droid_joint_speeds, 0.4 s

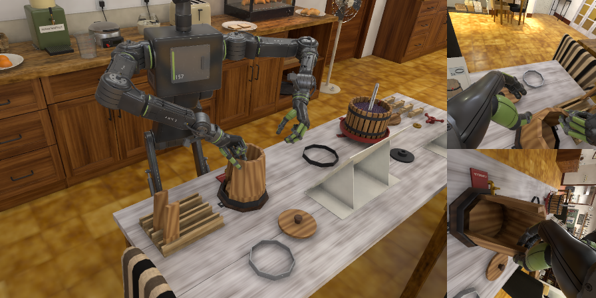R joints 92 24 -116 102 96 -18 -79, 459 59 931, 61 34 -72, -64 74 -19, 9, tips 15 35 125, 22 60 123, 4 59 121, -10 40 66, -21 39 60. L joints 83 77 -92 117 82 -32 67, 476 221 1031, 1 -70 -71, -98 -13 11, 35, tips 15 -22 124, 24 -72 125, 6 -71 125, -10 -40 66, -21 -39 60. Torso joints 467. Base. Camera 1362 -444 1679, -75 36 -55, 41 91 4

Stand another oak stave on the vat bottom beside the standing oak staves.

[0.00, 0.00, 0.00, 0.00, 0.00, 0.00, 0.00, 0.61, 0.002, -0.041, -0.001, 0.003, 0.038, 0.005, 0.002, 0.040, 0.008, 0.000, 0.000, 0.000, 0.000, 0.000, 0.000, 0.00, 0.00, 0.00, 0.00, 0.00, 0.00, 0.00, 0.64, 0.000, 0.000, 0.000, 0.000, 0.000, 0.000, 0.000, 0.000, 0.000, 0.000, 0.000, 0.000, 0.000, 0.000, 0.000, 0.000, 0.000, 0.000, 0.000]
